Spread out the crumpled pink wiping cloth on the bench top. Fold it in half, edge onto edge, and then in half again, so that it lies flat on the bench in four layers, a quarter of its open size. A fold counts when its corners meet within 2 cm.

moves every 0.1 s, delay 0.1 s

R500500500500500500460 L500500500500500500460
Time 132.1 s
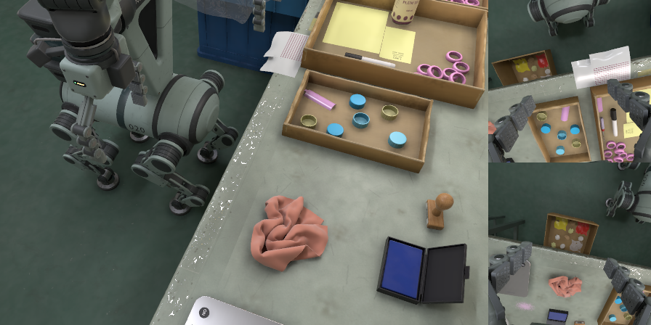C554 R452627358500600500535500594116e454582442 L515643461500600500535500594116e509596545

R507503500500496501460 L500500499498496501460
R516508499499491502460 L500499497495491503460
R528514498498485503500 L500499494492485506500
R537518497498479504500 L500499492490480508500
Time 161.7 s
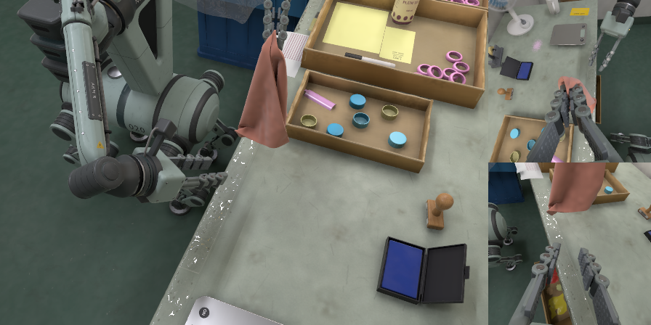C554 R486658360558564551566500425034e433589407 L514612395495573432400500508002e489596512

hold
hold
R499500500500499500503 L499500500500502498500
R499500500500498500503 L499500500500505495500
R499500499501497499503 L499500500500509492500
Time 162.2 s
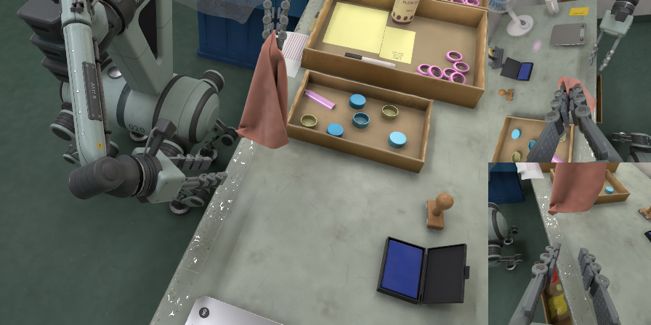C554 R485658360557564551567500426034e433589406 L514612395495573432401503510002e489596512

R498499499501496499503 L499500500500513489500
R498499500501496499500 L499500500499516485500
R499499500501496499500 L499500501499519483500
R498499500501496500500 L499499501499522481500
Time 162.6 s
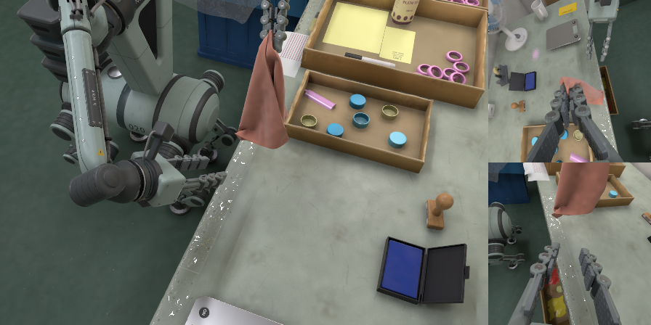C554 R485658360555563555571500430037e432591404 L513612395495574433407522531002e490596511

R498499500501496500500 L498500500499524479500
R499499500501496499500 L498501500498525477500
R499499499501496499500 L498500501498526476500
R498499499501496499500 L498500501499527476500
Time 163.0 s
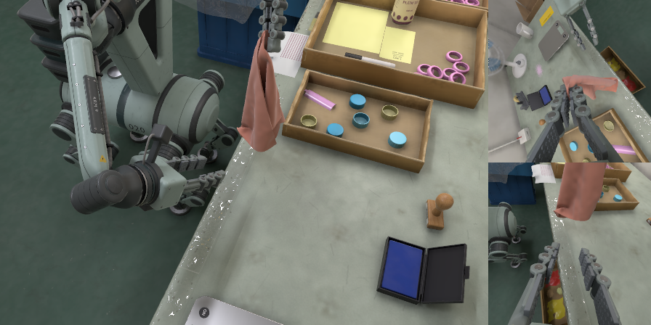C554 R484657360552561560575500434037e433593402 L513612395495574433437549560002e491597511

R498499500501496499500 L498500501499528476500
R498500500501496499500 L498500501499528476500e499500499
R499499500500496499500 L499500501498527476500
R499499500501496499500 L498500500498526477500
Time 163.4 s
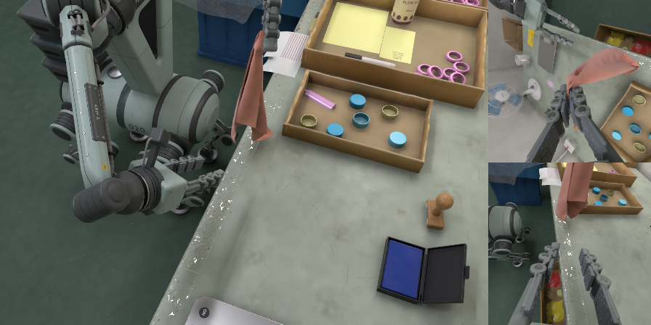C554 R483657359549560564579500439037e433595399 L512612395495575435489565575002e491598510

R499499500501496500500 L498500501499525479500
R498499499501496500500 L498500500500523480500
R498499499501496499500 L498500500499521482500
R498500500501496499500 L499500500499518485500
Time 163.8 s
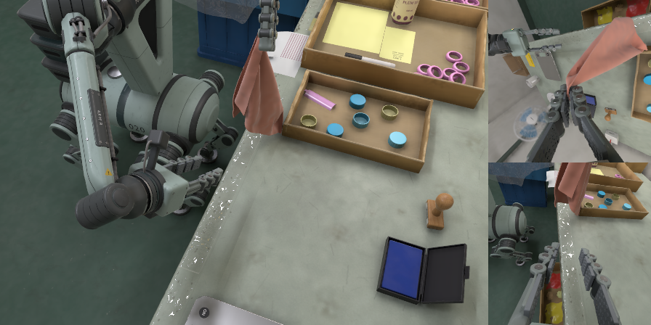C554 R482656359544558568584500445037e433598396 L511612395495576436542560568002e492599510

R499499500501496499500 L500500501499515488500
R499499500501497499500 L499499501499511491500
R499500500500498500500 L499499500500507494500
R500500500500499500500
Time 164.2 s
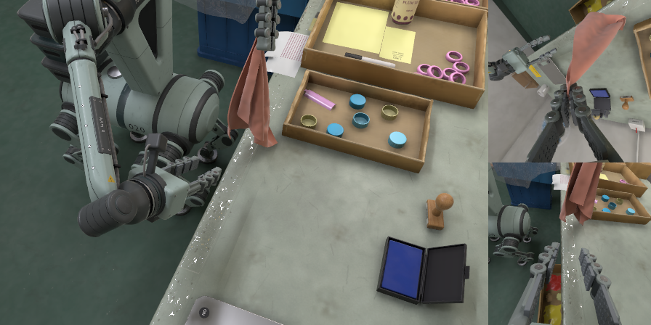C554 R482656359542558570586500449037e433600395 L511612396495577436561553559002e492599510

L500501500500501499500
hold
hold
hold
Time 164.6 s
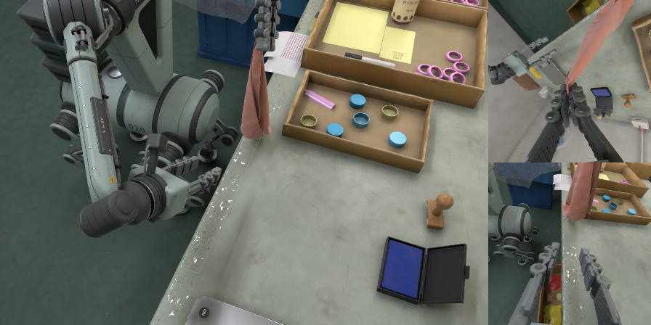C554 R482656359542557571586500449037e433600395 L511612396495577436562552558002e492599510

hold
hold
hold
hold
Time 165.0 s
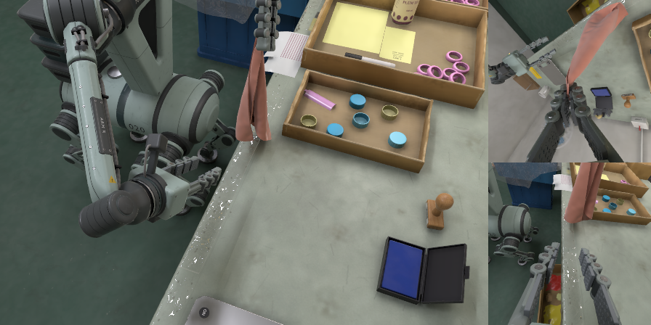C554 R482656359542557571586500449037e433600395 L511612396495577436562553558002e492599510

hold
hold
hold
hold
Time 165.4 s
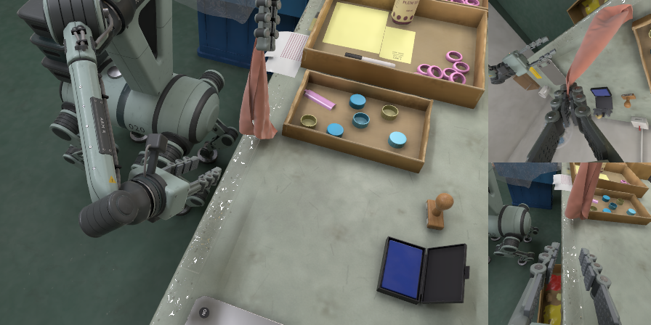C554 R482656359542557571586500449037e433600395 L511612396495577436562553558002e492599510

hold
hold
hold
hold
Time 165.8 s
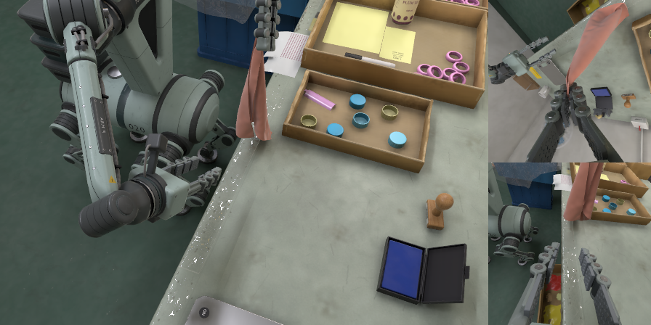C554 R482656359542557571586500449037e433600395 L511612396495577436562553558002e492599510

hold
hold
hold
hold
